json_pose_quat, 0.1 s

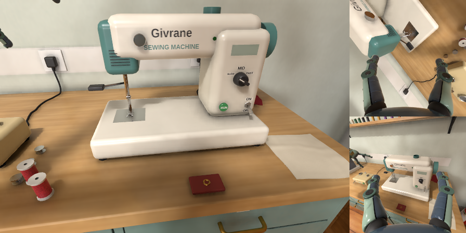R 337 8 394, 44 89 -10, 90 -44 0, 83, tips 0 -50 96, 0 49 97. L 214 414 290, 58 -4 -82, -81 11 -58, 83, tips 0 50 96, 0 -49 97. Camera 103 56 298, 69 52 -51, 61 -79 0
{"right": {"position": [0.337, 0.008, 0.394], "rotation": [0.352, -0.630, -0.393, -0.569], "gripper": 0.083, "thumb": [0.000, -0.050, 0.096], "index": [0.000, 0.049, 0.097]}, "left": {"position": [0.214, 0.414, 0.290], "rotation": [0.214, -0.632, 0.713, -0.215], "gripper": 0.083, "thumb": [0.000, 0.050, 0.096], "index": [0.000, -0.049, 0.097]}}

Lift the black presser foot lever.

{"left": {"position": [0.215, 0.424, 0.254], "rotation": [0.252, -0.563, 0.779, -0.113]}}
